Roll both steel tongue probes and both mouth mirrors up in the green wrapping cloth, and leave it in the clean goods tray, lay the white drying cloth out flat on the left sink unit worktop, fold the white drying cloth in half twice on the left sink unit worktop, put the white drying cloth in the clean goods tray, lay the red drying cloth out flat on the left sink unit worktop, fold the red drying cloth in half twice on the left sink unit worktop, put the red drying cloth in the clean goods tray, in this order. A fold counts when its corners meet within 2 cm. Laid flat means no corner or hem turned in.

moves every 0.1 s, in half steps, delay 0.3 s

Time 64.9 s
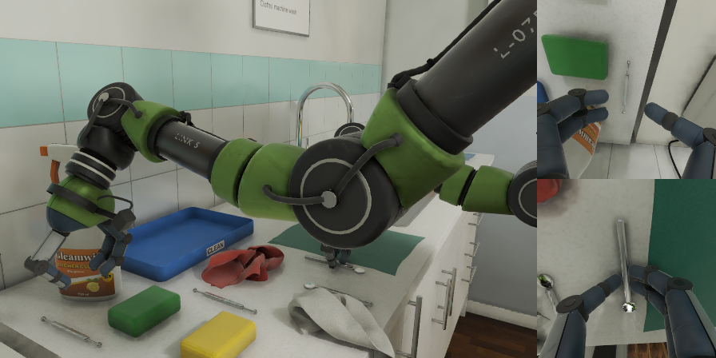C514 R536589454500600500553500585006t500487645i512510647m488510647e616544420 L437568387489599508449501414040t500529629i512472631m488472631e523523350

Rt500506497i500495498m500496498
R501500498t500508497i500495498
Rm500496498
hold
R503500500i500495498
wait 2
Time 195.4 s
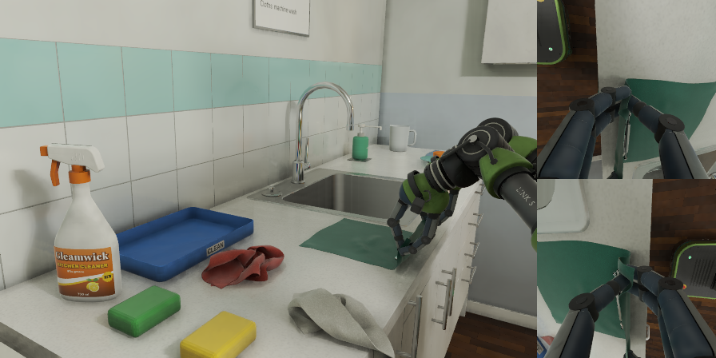C514 R596579490483598510585520451000t500496646i512504647m488505647e668559412 L569579449481597513418477553000t500503645i512496647m488496647e603554352

R489484524496500489500 L478484505491498488500
R492486519497500490500 L482488501492498491500
R497490513
L491496493497500498500
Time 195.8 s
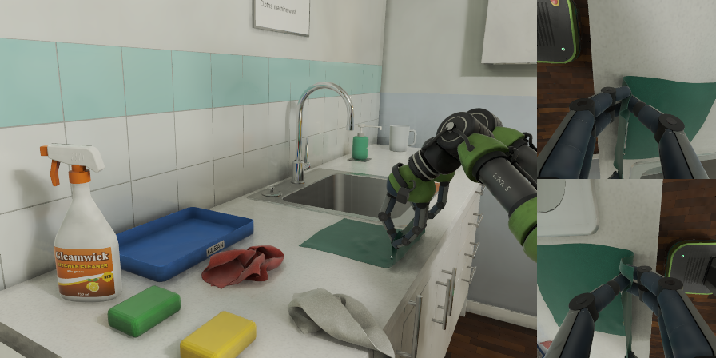C514 R593577493489599506586512450000t500496646i512504647m488504646e662559420 L566576452490599508417487554000t500503645i512496647m488496647e600551358

hold
hold
hold
hold
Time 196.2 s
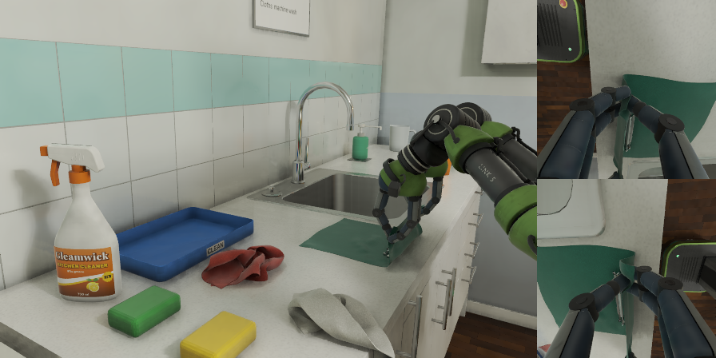C514 R592575494492600504586509451000t500496646i512504647m488504646e660559422 L565575453493600505417491555000t500503645i512496647m488496647e599550360

hold
hold
R498500509501500496500 L491502493496498499500
R493502512498500493500 L486504499494498495500
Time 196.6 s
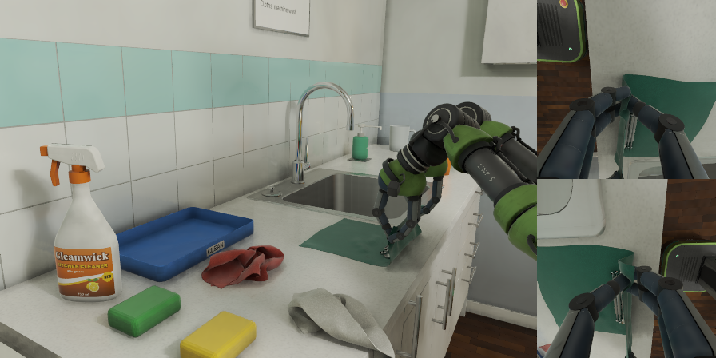C514 R592575495492600504586509451000t500496646i512504647m488504646e660559422 L565575453494600505417492555000t500503645i512496647m488496647e599550360

R484504518496498486500 L475508506492498491500
R475506521494498482500 L467510512490498487500
R470508525492496481500 L465512516487498484500
R470510525492496481500 L465514516487498484500
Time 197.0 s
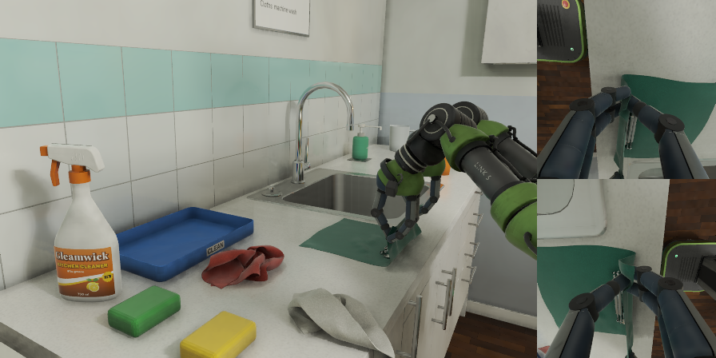C514 R590576495495600502587505451000t500496646i512504647m488504646e657558425 L563576454496600503416495555000t500503645i512496647m488496647e598549363

R471514523491496483500 L466516514487498484500m500520489
R473516522492498484500 L466520511490498484500
R474520520492498484500 L466522511490498484500
R475524521492498484500 L467524510491498485500
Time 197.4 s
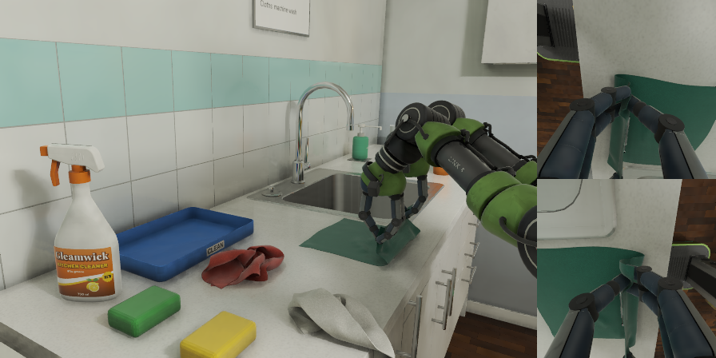C514 R585578499505600496588494453000t500496646i512504647m488504646e650556433 L559578458505600496416506554000t500503646i512497647m488496647e593544370

R477526520493498487500 L470528509491500488500
R481528518496498489500 L472530506493500489500
R486526514498500493500 L478528503
R490522510499500494500 L483522499495498496500
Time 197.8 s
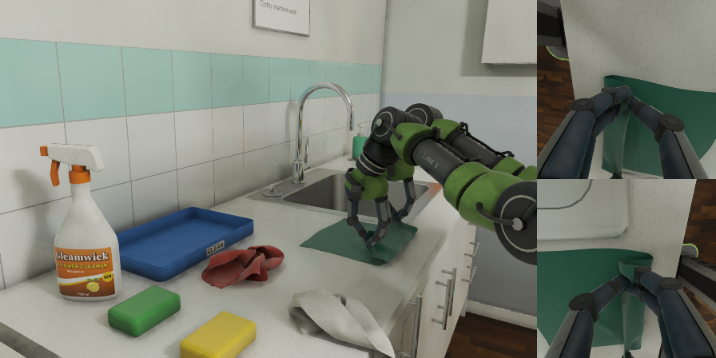C514 R581582502514599491587484454000t500496646i512504647m488504646e644553439 L554582461513599491417516553000t500503646i512497647m488496647e589539375

L488514496
L492508494
hold
L496502492500500500500
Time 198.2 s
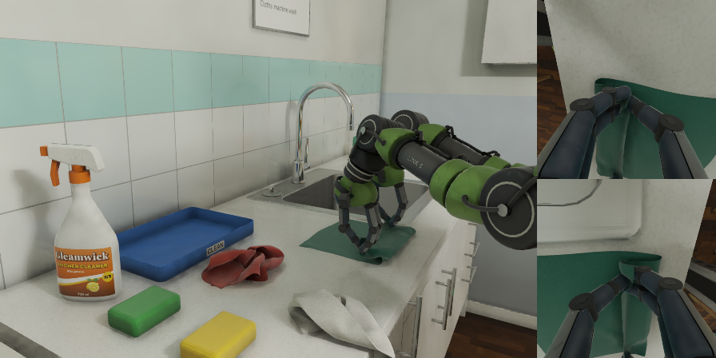C514 R578585504517598489587480455000t500496646i512504647m488504646e641551441 L552585462517598489418520553000t500503645i512497647m488496647e586536378

hold
hold
hold
hold
